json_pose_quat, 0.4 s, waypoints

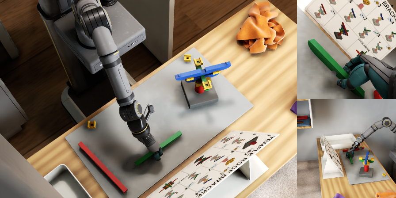R 604 -116 870, 0 0 -100, 100 -4 0, 29, tips 13 19 105, 18 60 106, 4 60 106. Camera 1000 -398 2268, -37 26 -89, 62 78 -3
{"arm": {"position": [0.604, -0.116, 0.870], "rotation": [0.001, -0.720, -0.694, -0.002], "gripper": 0.029, "thumb": [0.013, 0.019, 0.105], "index": [0.018, 0.060, 0.106], "middle": [0.004, 0.060, 0.106]}}

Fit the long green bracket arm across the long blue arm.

{"arm": {"gripper": 0.000, "thumb": [0.015, 0.044, 0.102], "index": [0.018, 0.042, 0.103], "middle": [0.004, 0.042, 0.104]}}
